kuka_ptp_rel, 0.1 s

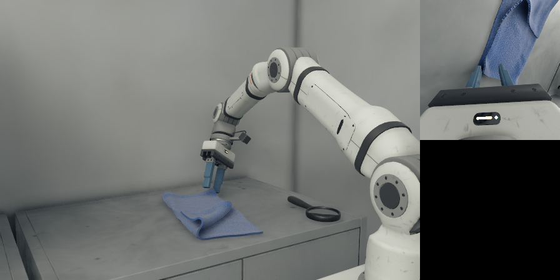R joints 7 56 61 22 86 -36, 689 2 35, -29 41 -86, -31 81 49, 39. Torso joints 493. Camera -329 601 337, 86 -50 -14, -51 -86 -1

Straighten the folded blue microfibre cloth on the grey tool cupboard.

PTP_REL {A1 0.27, A2 0.27, A3 -1.35, A4 -0.12, A5 1.10, A6 0.18}
